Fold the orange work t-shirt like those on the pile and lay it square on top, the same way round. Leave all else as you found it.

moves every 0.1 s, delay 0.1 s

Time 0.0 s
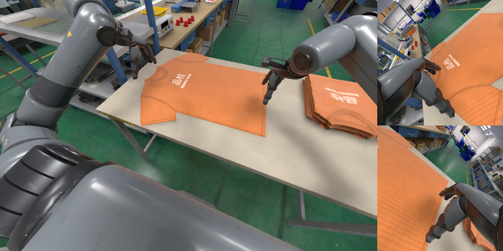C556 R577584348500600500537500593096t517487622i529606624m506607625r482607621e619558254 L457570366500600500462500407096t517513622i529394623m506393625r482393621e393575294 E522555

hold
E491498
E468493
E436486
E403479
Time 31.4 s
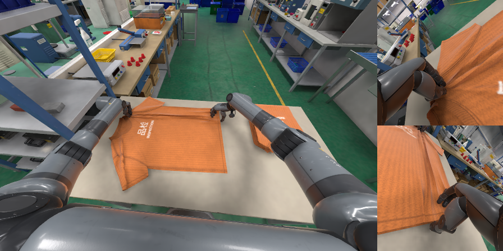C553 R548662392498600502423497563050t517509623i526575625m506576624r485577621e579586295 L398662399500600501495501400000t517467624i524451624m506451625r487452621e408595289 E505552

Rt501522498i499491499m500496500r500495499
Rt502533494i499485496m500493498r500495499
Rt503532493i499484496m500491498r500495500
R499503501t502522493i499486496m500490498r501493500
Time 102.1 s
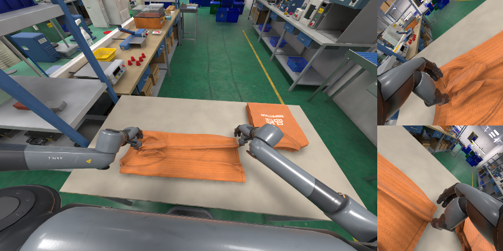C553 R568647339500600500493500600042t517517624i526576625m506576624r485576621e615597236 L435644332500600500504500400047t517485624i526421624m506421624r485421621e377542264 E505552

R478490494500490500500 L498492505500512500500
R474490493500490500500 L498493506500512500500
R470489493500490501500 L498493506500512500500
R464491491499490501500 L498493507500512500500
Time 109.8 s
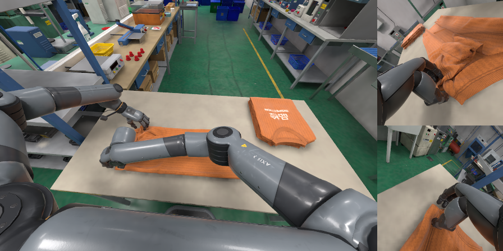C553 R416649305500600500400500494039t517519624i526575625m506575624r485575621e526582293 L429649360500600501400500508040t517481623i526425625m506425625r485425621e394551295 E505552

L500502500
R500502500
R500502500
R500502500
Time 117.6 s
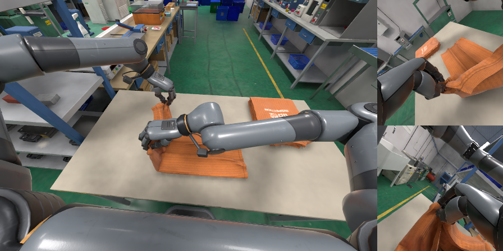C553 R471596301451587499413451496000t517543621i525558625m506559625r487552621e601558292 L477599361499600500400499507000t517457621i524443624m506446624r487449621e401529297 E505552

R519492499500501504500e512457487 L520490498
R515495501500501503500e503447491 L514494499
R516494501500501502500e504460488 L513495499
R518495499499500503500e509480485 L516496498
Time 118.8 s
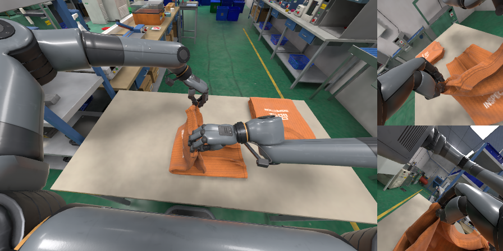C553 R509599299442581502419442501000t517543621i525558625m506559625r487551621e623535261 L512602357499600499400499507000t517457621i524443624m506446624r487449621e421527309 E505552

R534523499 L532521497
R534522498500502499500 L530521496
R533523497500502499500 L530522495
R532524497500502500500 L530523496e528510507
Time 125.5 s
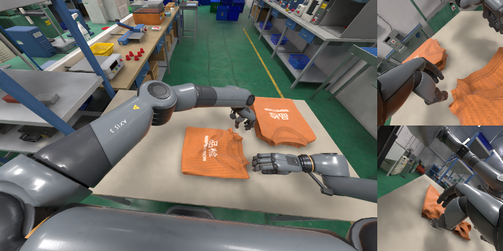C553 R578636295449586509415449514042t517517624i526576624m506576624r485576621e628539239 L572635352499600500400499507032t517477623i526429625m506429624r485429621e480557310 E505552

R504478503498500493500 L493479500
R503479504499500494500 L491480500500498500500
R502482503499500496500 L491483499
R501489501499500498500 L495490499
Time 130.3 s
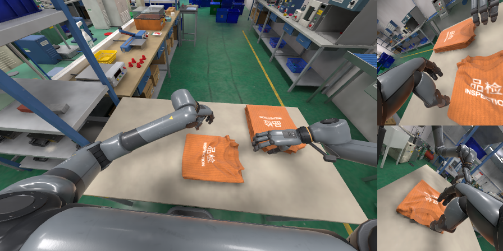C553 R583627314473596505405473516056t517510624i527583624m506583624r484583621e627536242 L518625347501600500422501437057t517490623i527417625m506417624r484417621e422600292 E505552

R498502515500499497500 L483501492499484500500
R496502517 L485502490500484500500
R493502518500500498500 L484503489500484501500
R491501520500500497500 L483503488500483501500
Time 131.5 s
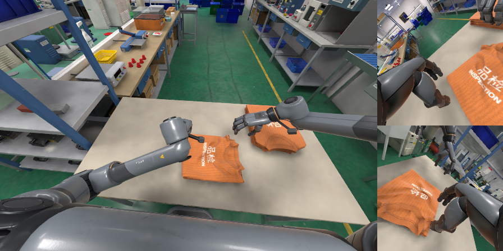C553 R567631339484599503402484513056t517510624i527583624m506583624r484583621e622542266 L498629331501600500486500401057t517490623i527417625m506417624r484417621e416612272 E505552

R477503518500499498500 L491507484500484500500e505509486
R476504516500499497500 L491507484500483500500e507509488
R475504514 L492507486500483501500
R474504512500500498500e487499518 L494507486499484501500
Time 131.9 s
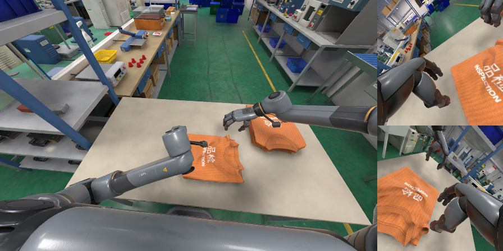C553 R557632347488599502401487512056t517510624i527583624m506583624r484583621e616544276 L493632324500600501512500401057t517490623i527417625m506417624r484417621e417615266 E505552

R475504510500500497500 L496508486499484500500
R475505508500499497500 L497508487500484500500
R476506506500499498500 L498507488500484500500
R477505505500499498500 L499507488499486500500
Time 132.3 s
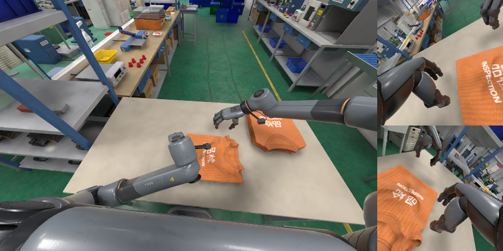C553 R546635351491600501401491511056t517510624i527583624m506583624r484583621e610545284 L492635318501600500536500407057t517490623i527417625m506417624r484417621e422619261 E505552

R477505503500499497500 L500507488499488500500e516509483
R477507502500500497500 L500508488499488499500e523512472
R477507502500500497500 L500509488499488499500e527511467
R475508503500499497500 L501509489499488500500e526508470
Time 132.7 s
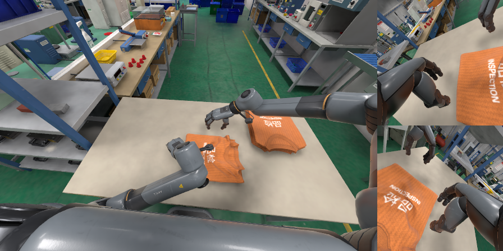C553 R536638352495600500401495510056t517510624i527583624m506583624r484583621e604545290 L491638313502600499554498416057t517490623i527417625m506417624r484417621e430623253 E505552

R472510503500499497500 L502510491499488500500e524505474
R471512503 L502511492499488499500e522503477
R472512503500500497500 L503511491499488499500e521502478
R471511503500499497500 L504510490499488499500e521501480
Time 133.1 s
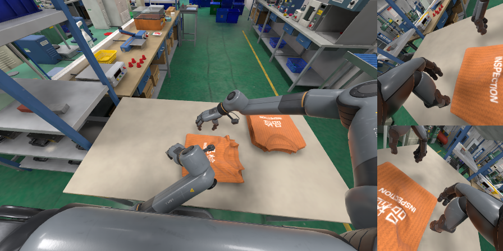C553 R524642354499600500400499509056t517510624i527583624m506583624r484583621e596547296 L492643309503600498568496427057t517490623i527417625m506417624r484417621e440626241 E505552

R470509504501499497500 L505510490499488499500e520499482
R469510503501500497500 L506511491499488500500e520498484
R469512502500499497500 L507512491499488500500e520497486
R470513502500499497500 L508512491499488499500e518497487
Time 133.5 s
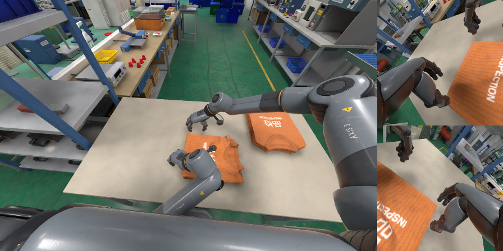C553 R511647355504600500400504508056t517510624i527583624m506583624r484583621e584549303 L495648304505600497580494441057t517490623i527417625m506417624r484417621e450625233 E505552

R472511502 L508512492499490499500e516497489
R483506501500500499500 L504507496500494499500
L502502499500498500500
hold
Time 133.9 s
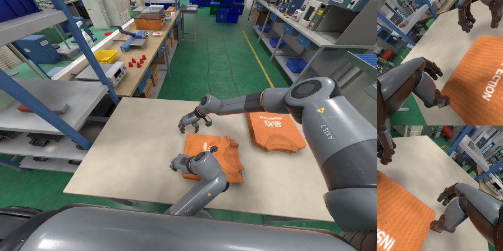C553 R502651356507600500401507508056t517510624i527583624m506583624r484583621e574552306 L497652302506600497587493451057t517490623i527417625m506417624r484417621e456624228 E505552

hold
R500503500m500501500 L498503500t500503500i500497500m500497500r500497500
R499507500 L497506501500501500500e492502503
R498511499 L497509502r500497500e491502504
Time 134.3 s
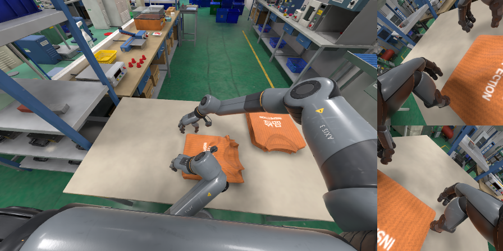C553 R502652356507600500401507508056t517510624i527583624m506583624r484583621e574553306 L497653302506600496587493451059t517491623i527416625m506415624r484416621e456624229 E505552

R498513499 L498510502500502499500
R500514500 L498512502
R500514499 L497513502500502500500
R498513499 L497513502500502500500
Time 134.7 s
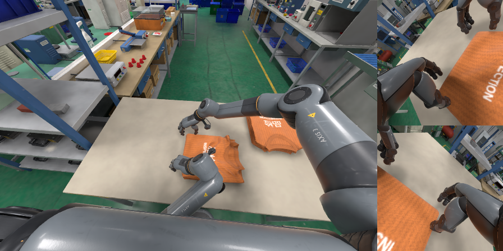C553 R501658356507600500401507508056t517510624i527583624m506584624r484583621e573557306 L496657303507600496586492449062t517493623i527414625m506414624r484414621e453625229 E505552

R497512500 L498512503500502500500
R498510499 L498510503
R500507499 L499507502500501500500
R501504500 L500504500
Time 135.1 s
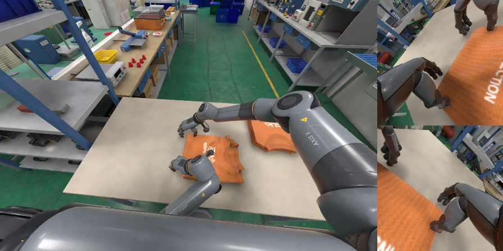C553 R501662355507600500401507507056t517510624i527583624m506584624r484583621e571561306 L495662304506600496584493447062t516493623i527414625m506414624r484414621e451625229 E505552

L500501500
hold
hold
R500500500 L500500500
R500502500 L500501500
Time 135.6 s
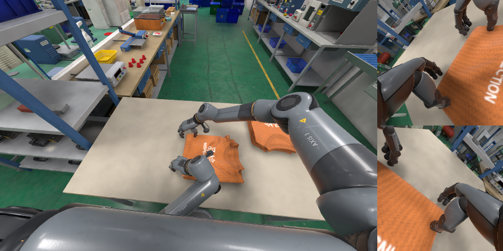C553 R501663355507600500401507508056t517510624i527583624m506584624r484583621e571562306 L495663304506600496584493446062t516493623i527414625m506414624r484414621e451625229 E505552

R500503500 L500503499
R500503500 L500503499
R500502500 L500502500
R500502500 L500502500
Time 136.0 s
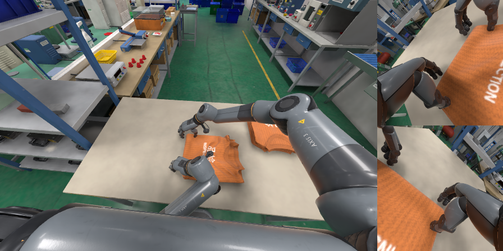C553 R501664356507600500401507508056t517510624i527583624m506584624r484583621e570563306 L495664304506600496584493446062t516493623i527414625m506414624r484414621e450625229 E505552

R500503500 L500503500
R500503500 L500503500
R500503500 L500503500
R500503499 L500503499
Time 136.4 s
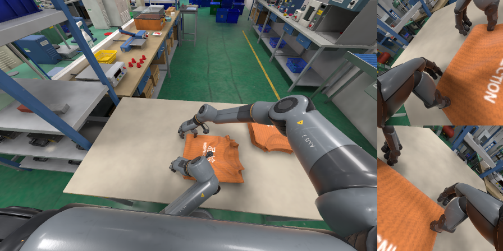C553 R501665356507600500401507507056t517510624i527583624m506584624r484583621e570564305 L495665304506600496584493446062t516493623i527414625m506414624r484414621e450625229 E505552

R500503499 L500502499
R501503500 L501502500
R501503500t500499500 L501503500
R500502500 L500503500
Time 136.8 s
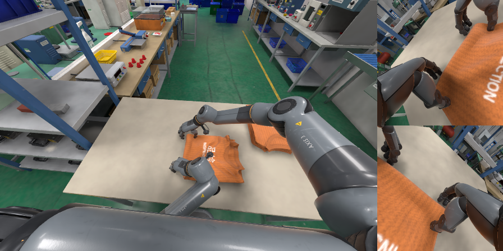C553 R501667356507600500401507508056t517510624i527583624m506584624r484583621e570565305 L495666304506600496584493446062t516493623i527414625m506414624r484414621e450625229 E505552

R500502500 L500502500t501500501
R500502500 L500502500
R501502500 L500502500
R501502500 L500503500t500499500
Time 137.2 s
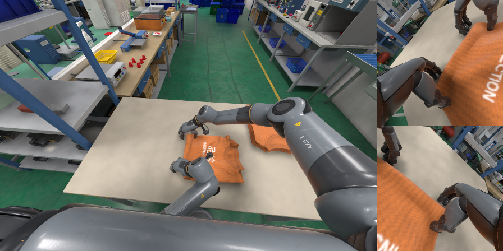C553 R501667356507600500401507508057t517510624i527583624m506584624r484583621e570566305 L495667304506600496584492446062t517493624i527414625m506414624r484414621e450625229 E505552

hold
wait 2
R501502500t500503500i500496500m500497500r500497500 Lt500498500i500503500m500503500r500503500
R503502500t500509500i499491500m500491500r501491500 L502501499t500492500i499509500m500509500r501509500
R505501500t500512500i499488500m500488500r501488500 L504501498t500489500i499512500m500512500r501512500
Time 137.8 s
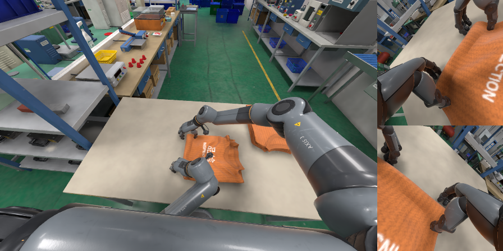C553 R501667356507600500401507508056t517510624i527582624m506583624r484583621e569566305 L495667304507600496584492446062t516493624i527415625m506415624r484414621e450625229 E505552

R505501500t500512500i499490500m500489500r501490500 L504501497t501489500i499511500m500512500r501512500
R505502500i500496500m500495500r500495500 L504501497t501490500i500505500m500505500r500505500
R504502499t500503500i500498500m500497500r500497500 L504501498t501500500i500501500m500499500r500505500
R503502499t500504500r500499500 L503502498t501488498i499508498m500504499r501506500
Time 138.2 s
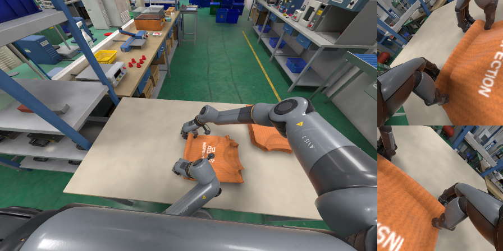C553 R503667356507600500401507508034t517520624i526570624m506570624r485571621e571566305 L497667303507600496584492446040t516484624i526427625m506428624r485427621e451625229 E505552

R502502500t501506499i500497500m500498500r500495500 L502502499t502477495i499515497m500508498r501507500
R502502500t502517496i499490498m500495499r500495500 Lt503471492i499518496m500511498
Rt503525493i499486497m500492498r500495500 Li499513497m500509498r500505500
Rt502518495i499489497r500496500 Lt501491498i499507499m500506500r501506500
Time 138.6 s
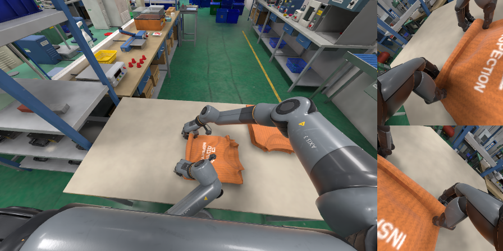C553 R504667355507600500401507508025t517526623i525567624m506568624r486566621e572565305 L498667302507600496584492446013t518467621i525440622m506435623r486434621e452625228 E505552

Rt501507498i500496499r500496500 Lt500499501i500504500r501506500
R501501500t502513496i499491498m500494499r500496500 L500501499t501489496i499510497m500506499r500506500
R503502500t502518493i499489496m500493498 L503502498t502482493i499514495m500508497r500505500
R505502500t502519493i499488496m500493498r500498500 L505502497t502482493i499514495m500508498
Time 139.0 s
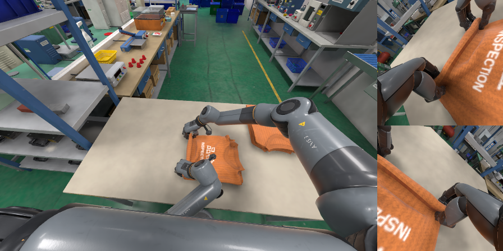C553 R505667355507600500401507508008t518537621i525561623m506562623r486561621e572565305 L498667302506600496584493446007t518463621i525442623m506439623r486441621e452625228 E505552

R506502500t503519493i499488496m500493498r500497500 L506501496t502482493i499514495r500503499
R505502500i499487496m500492498 L504502497t502482493i499515495m500508498r500503499
Rt503518492i499486495m500491497r500497500 Lt502481492i499516494m500509497r500503500
Rt503519492i499484495m500490497 Lt502480492i499517494r500503500
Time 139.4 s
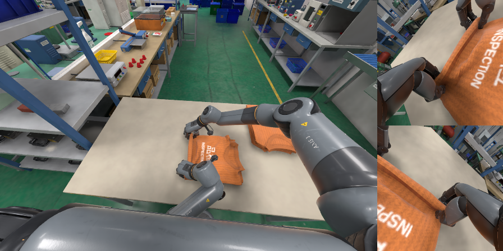C553 R506667355507600500401507508005t517540621i525561624m506562624r486558621e574565305 L500667301506600496584493446004t518462621i524442624m506441624r487445621e453625228 E505552

R502503501r500498500 L502503499m500509497r500503500
R503503501m500490497 Lt502479492i499517494m500510497
Rt503521491i499484494m500490496r500498500 L502502499t502478491i499518493r500503499
Rm500490496 Lm500510496
Ri499483494 Lt502477490i498519492m500511495r500503499
Rm500489496
R502503500 Lm500510496r500503500
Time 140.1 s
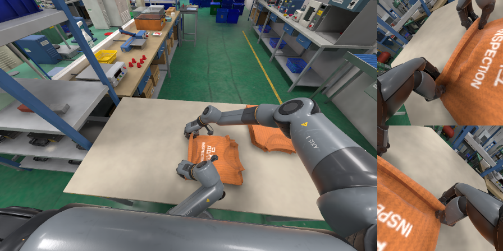C553 R506667355507600500401507507005t517539621i525560624m506561625r487554621e574566305 L500667301506600496584493446004t518463622i524443625m506443625r487448621e453625228 E505552

Rr500499500
Rt503522490i499483493 Lm500510496
Rm500489496 Lt502476490
hold
R503500501 L501500500m500511496
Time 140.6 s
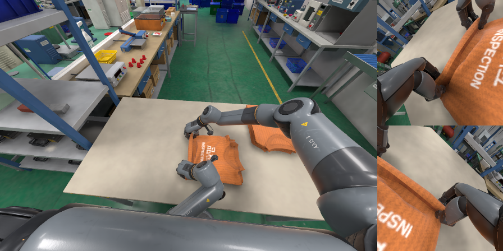C553 R506667355507600500401507508004t517539621i525559624m506560625r487553621e574566305 L500667301506600496584493446003t518463622i524443625m506443625r487449622e453625228 E505552

R502496502500500501500t503523490 L501496500500500501500r500502499
R500491503500500502500 L500491501500500502500i498519492m500511495
R497487504500500502500i499483493r500499500 L498485502500501503500t503475489i498520492r500503499e499501507
R496483505501500502500 L497482503500501503500m500511495e497502510
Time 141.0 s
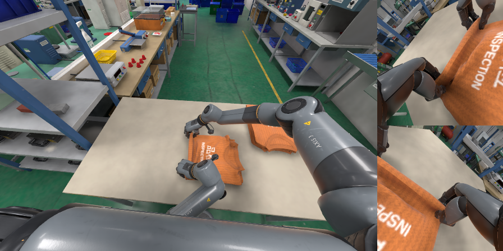C553 R506665356505600500400505507004t517539622i525559624m506560625r487553621e574564304 L499664301504600496584495446003t518464622i524444625m506444625r487450622e453625228 E505552

R496481505500500503500i499482493m500489495 L496480503500500503500t503474489e500501510
R496479505500501503500 L495478503500501503500m500511495e502500506
R496479507500502503500 L495478503500502503500e504499500
R495478507500503503500 L493479504500503503500t503473489e507499496
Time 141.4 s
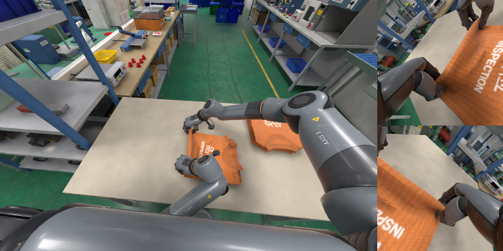C553 R504656358501600500400501508004t517538622i525559625m506560625r487552621e576560305 L498655303500600497583498445003t518464622i524444625m506444625r487451621e453625232 E505552

R496478505501504504500 L492480505501503504500e508499495
R496478506501504504500 L491480505501503504500i498520491e507499496
R495479506500503503500 L491482505500503503500i498521491m500512494e505499497
R496481505500503503500 L490484505500503503500t502473488e503499499
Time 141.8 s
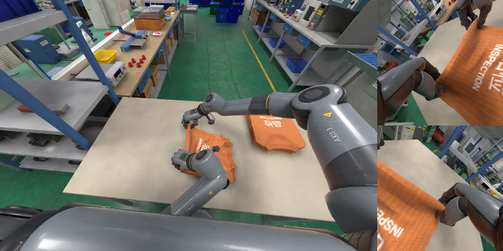C553 R502647360496600501401496514004t517538622i525559625m506560625r487552621e579556304 L494646305495600497581503441003t518464623i524444625m506444626r487451621e456625230 E505552

R498482505500503503500 L490485506500503503500e502500500
R499484505500502502500 L491487506501503502500e501500501
R498487505501502502500t503524490 L493490506501502502500e500500502
R498492503 L495493504e500500502
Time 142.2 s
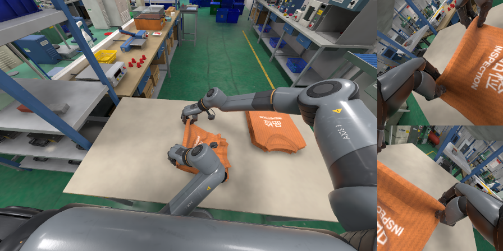C553 R501639362493600501402492517004t517538622i525559625m506560625r487552621e581552304 L490640308491600498578506438003t518464623i524444626m506444625r487451621e458624230 E505552

R499497502
R500499501
Rm500488495r500499500
hold
hold
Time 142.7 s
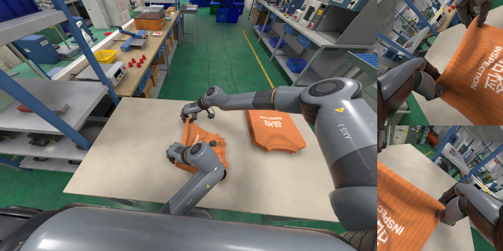C553 R500638363492600502402491518004t517539622i525559625m506560625r487552621e581551304 L489639309490600498578507438003t518464623i524444626m506444625r487451621e458624231 E505552

hold
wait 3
R500495502500502501500 L493495503500502501500
R499490504500504502500 L487489505501504502500
R498487507501505502500 L485485506501505502500
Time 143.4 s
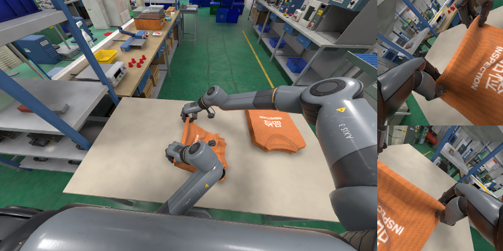C553 R500637363491600502402490520004t517539622i525559625m506560625r487551621e581551304 L487637310489599499577508436003t518464623i524444626m506444625r487451621e457625231 E505552

R498486507501505502500 L484484507501505502500
R499485507501506503500 L484484508501506502500
R499484507501506503500t504524489 L484483508501506503500
R499482507501506503500 L484481509501506503500
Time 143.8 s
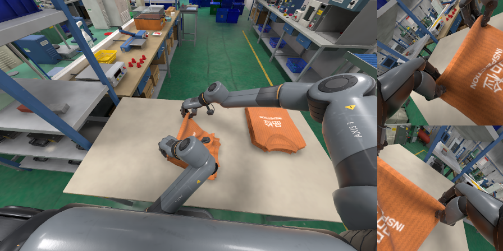C553 R499631366487599504405487528004t517539622i525559625m506560626r487551621e583548303 L480630313486599501571511430003t518464623i524444626m506444625r487451621e453625234 E505552

R499480506501507503500 L484480510501507503500
R500479506501508503500 L484479510501507504500
R500478505501508503500 L484477510501507504500
R501478505501508504500 L487477510501508504500
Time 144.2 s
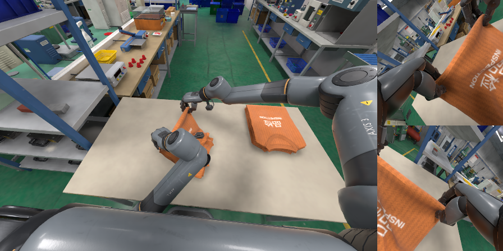C553 R499622369484598507409482537004t516539622i525559625m506560626r487551621e585544302 L474622318482598504563515424003t518464623i524444626m506444625r487451621e449626239 E505552

R502477504502508504500 L491476511502509504500
R503476502502509504500 L494476511502509504500
R503475500502510504500 L496476511502509504500e494498521
R505475499502510503500 L498476511502510503500
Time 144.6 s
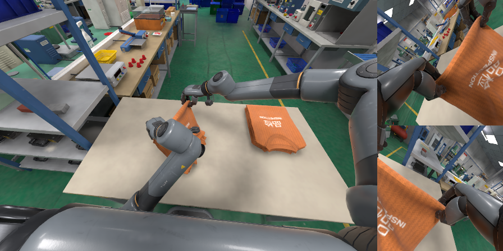C553 R499612370479597512416476548004t516539622i525559625m506560626r487551621e589538299 L470611323477597509551520416003t518464623i524444626m506444625r487451621e447626246 E505552

R507474499502511502500 L500474511502511503500
R509473497502512502500 L502472511503512503500
R512473496502511503500 L503471511503512502500
R517474495502511503500 L503472512503512502500
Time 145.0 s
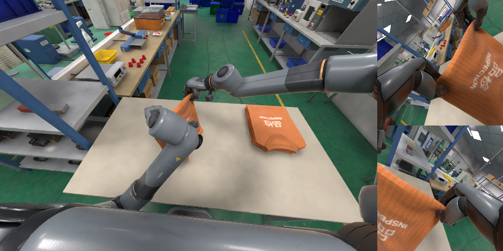C553 R503601369478596519426471561004t515539622i525559625m506560626r487551621e593527295 L470600328475595517536525410003t518464623i524444626m506444625r487451621e446624255 E505552

R520475494503512502500 L503473512503512503500t502472488
R521475493503512502500 L503473512503512503500
R521475493502512503500i498482493 L502473511503511502500e500493523
R521476492502512503500 L502475510503511502500
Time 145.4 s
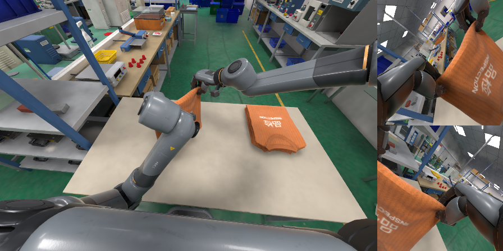C553 R511589367478594527439466572004t515539622i525559625m506560626r487551621e598517286 L471588334475594525518529406003t518464623i524444626m506444625r487451621e447622264 E505552

R521478491502511502500 L502477508503512503500
R520480491502510501500t506525489 L502479506503511502500
R520481492502510501500m500487494 L502481505502510501500
R520481492501510501500i498482492r500499500 L503483505501509501500
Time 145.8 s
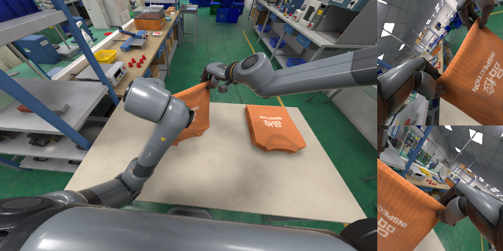C553 R520580364480592533453461579004t514539622i525558625m506560626r487551621e601508276 L472578337477592532501533406003t519463623i524444626m506444625r487451621e447619272 E505552

R519483492500509500500 L505484505501508500500
R519484491500508499500t506525489e505488478 L508485504501508500500
R519485491500507499500e508493478 L510486503500507500500
R519486490500507500500e508495478 L511487502500507500500
